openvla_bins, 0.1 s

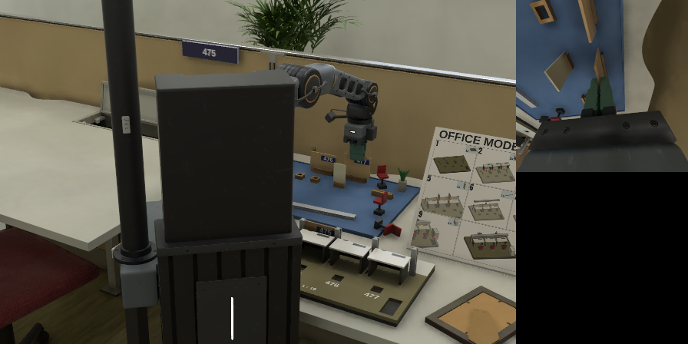R 284 -47 1976, 0 92 39, 51 -33 79, 2. Base. Camera 812, 0 -92 -39

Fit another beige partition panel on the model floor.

128 128 128 128 128 128 0 128 128 128
